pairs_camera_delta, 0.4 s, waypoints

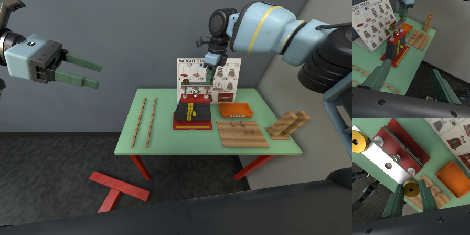R 155 -174 542, 0 66 75, 54 -63 56, 28. L -212 -111 305, 80 16 58, 31 72 -62, 74. Base. Head -7 49. Camera 588, 0 -66 -75

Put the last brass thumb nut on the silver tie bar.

R: position x=-2 y=-1 z=+0 rotation rx=+0.3 ry=+2.0 rz=+2.3 grip=-28 | L: position x=+0 y=+0 z=+1 | base forward=+0 left=+0 turn_left=+0.0
